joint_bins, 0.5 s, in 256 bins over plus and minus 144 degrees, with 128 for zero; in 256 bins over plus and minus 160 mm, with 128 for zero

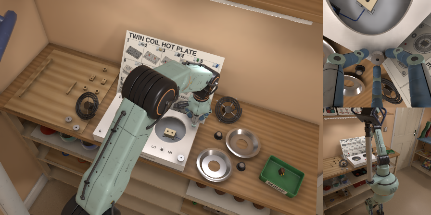R joints 17 29 92 3 51 -25, 500 -159 77, 1 0 -100, 99 10 1, 37, tips 0 -26 146, 23 13 147, -23 13 146. Torso joints 275. Base. Camera -177 -218 1030, 57 17 -80, 35 -94 5

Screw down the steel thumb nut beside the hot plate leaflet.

128 128 128 128 128 73 66 128 128 128 128 128 128 128 128 128 128 128 128 128
